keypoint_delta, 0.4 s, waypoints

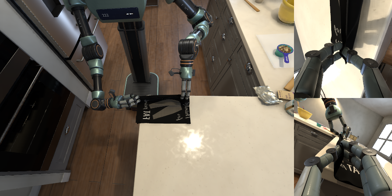R -107 613 327, 98 -20 1, -9 -47 -88, 0, tips 0 -10 146, 12 3 148, -12 3 148. L 139 601 328, -4 72 -69, 4 69 72, 0, tips 0 6 147, 12 -8 147, -12 -9 148. Camera 1586, -8 88 47, 100 9 0

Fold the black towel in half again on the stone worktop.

R501497491499491480496499477t500512494i500490496m500490495 L499487468502515521501519518t500484492i500512495m500513494
